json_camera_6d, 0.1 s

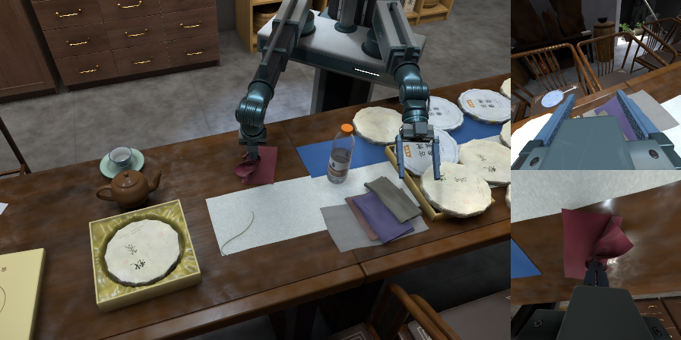R -6 -46 1341, 1 44 90, -100 0 2, 2. L 432 12 1114, -5 95 -30, -100 -4 4, 80. Camera 982, 0 -69 -73
{"right": {"position": [-0.006, -0.046, 1.341], "rotation": [-0.009, 0.897, -0.443, -1.000, -0.002, 0.017], "gripper": 0.002}, "left": {"position": [0.432, 0.012, 1.114], "rotation": [-0.023, -0.303, -0.953, -0.999, -0.037, 0.036], "gripper": 0.080}}

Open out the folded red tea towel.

{"right": {"position": [0.026, -0.046, 1.340], "rotation": [-0.009, 0.897, -0.443, -1.000, 0.000, 0.020], "gripper": 0.000}, "left": {"position": [0.432, 0.012, 1.114], "rotation": [-0.024, -0.303, -0.953, -0.999, -0.037, 0.037], "gripper": 0.080}}
